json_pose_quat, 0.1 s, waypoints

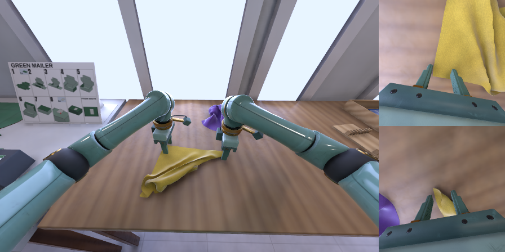R 534 -141 23, -2 1 -100, -98 18 2, 44. L 565 93 21, -2 0 -100, -99 17 2, 44. Base. Head 0 42. Camera 220 0 447, 74 0 -67, 0 -100 0
{"right": {"position": [0.534, -0.141, 0.023], "rotation": [0.004, 0.640, -0.768, -0.010], "gripper": 0.044}, "left": {"position": [0.565, 0.093, 0.021], "rotation": [0.006, 0.646, -0.764, -0.005], "gripper": 0.044}, "base": [0.000, 0.000, 0.000], "head": [0.000, 0.732]}

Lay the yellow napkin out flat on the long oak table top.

{"right": {"position": [0.534, -0.141, 0.014], "rotation": [0.003, 0.642, -0.766, -0.010]}, "left": {"position": [0.565, 0.094, 0.012], "rotation": [0.006, 0.646, -0.763, -0.005]}, "head": [0.002, 0.733]}
